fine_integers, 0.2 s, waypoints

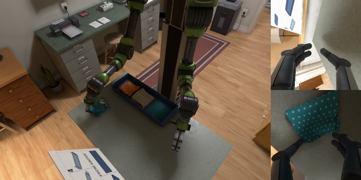R 679 4 45, -8 2 -100, -95 31 9, 76, tips 0 -42 146, 12 51 147, -12 50 147. L 534 534 121, 83 37 -42, -38 -17 -91, 22, tips 0 20 146, 12 -19 147, -12 -19 147. Base. Camera 848 657 950, -39 -51 -77, -74 67 -7
67862,370,4457,18103,-25015,-1046,7620,0,-4245,14551,1151,5135,14676,-1152,5035,14658,53428,53407,12138,-17456,11318,-7276,2224,0,2025,14570,1152,-1909,14658,-1151,-1911,14673,0,0,0

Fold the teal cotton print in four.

67654,-286,5203,18175,-25004,-1010,6637,0,-3930,14551,1152,4424,14675,-1152,4381,14658,53434,53400,12134,-17457,11319,-7275,2258,0,2106,14594,1152,-1976,14655,-1151,-1904,14708,5,5,2
